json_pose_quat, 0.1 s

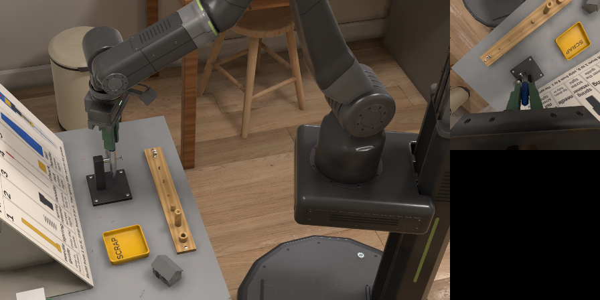R 568 122 940, 0 0 -100, 17 99 0, 15. Camera 308 1238 1991, 2 -73 -69, -100 -7 5
{"arm": {"position": [0.568, 0.122, 0.940], "rotation": [0.002, 0.084, 0.996, -0.002], "gripper": 0.015}}

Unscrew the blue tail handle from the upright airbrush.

{"arm": {"position": [0.566, 0.122, 0.939], "rotation": [-0.001, 0.087, 0.996, -0.003], "gripper": 0.030}}
